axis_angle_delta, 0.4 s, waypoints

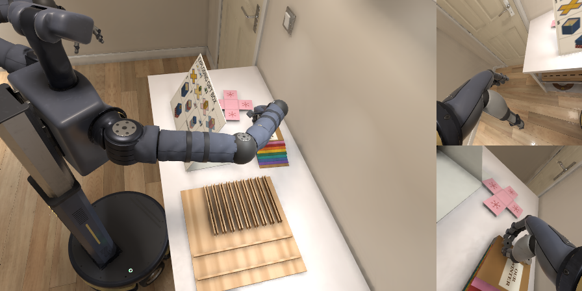R 650 -315 59, 0 0 -100, 58 82 0, 18, tips 15 28 124, 24 61 125, 6 62 125, -10 40 58, -21 39 53. L 317 374 282, 0 0 -100, -100 0 0, 96, tips 15 12 123, 21 -106 124, 4 -106 125, -13 -107 122, -28 -104 102. Base. Camera -168 -729 1002, 50 38 -78, 66 -75 6

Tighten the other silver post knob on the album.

right position: 0.1 -0.1 0.0; rotation: 0.01 -0.02 -1.00 17.9; gripper: 0.3; thumb: 0.2 0.9 -0.2; index: -0.1 -0.5 -0.2; middle: 0.0 -0.6 -0.2; ring: 0.0 0.1 -0.1; little: 0.0 0.0 -0.1
left position: 0.0 0.0 0.1; rotation: 0.60 -0.72 -0.35 0.1
base: 0.0 0.0 0.0
